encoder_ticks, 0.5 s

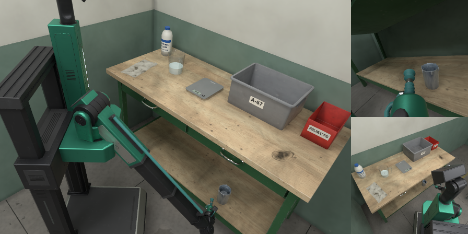R joints 21 44 223 204 90 -97 44, 694 -37 464, 27 96 8, 96 -27 0, 40. Torso joints 598. Camera 356 -977 1848, 6 78 -62, 100 -3 6
2282,2551,223,204,3073,948,2552,40,598

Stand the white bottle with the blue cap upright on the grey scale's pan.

2331,2614,151,133,2964,930,2616,40,598
